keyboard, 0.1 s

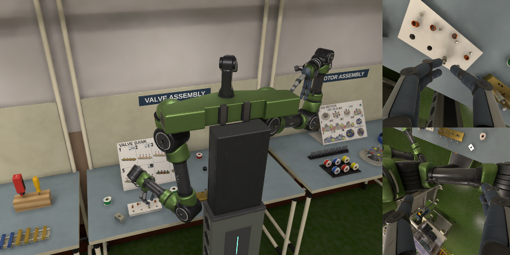R 527 596 1444, -42 85 -32, 63 53 57, 126, tips 0 -75 146, 12 74 147, -12 74 147. L -243 1217 1372, 0 100 0, 68 0 73, 15, tips 0 17 145, 12 -16 147, -12 -15 147. Base. Camera 2111, 0 48 88, 100 0 0

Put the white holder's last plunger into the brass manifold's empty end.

L> f5 x1
